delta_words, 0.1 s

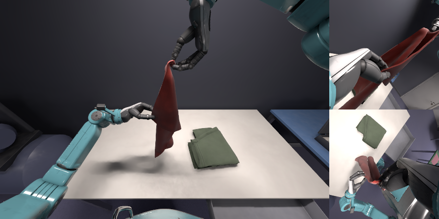R 29 115 331, -72 68 -11, 68 67 -29, 0, tips 13 40 124, 21 53 125, 4 55 126. L -44 317 314, 88 -1 -47, -47 0 -88, 2, tips 16 -39 123, 21 -55 124, 4 -57 124. Base. Head 0 42. Camera 1578, 0 67 74, 100 0 0

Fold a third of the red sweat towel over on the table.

R right 0t504519492i499489495m501493496 L left 10 up 3 away 1 tipaway 0 close 1t501485494i499510496m500505498 B500500500
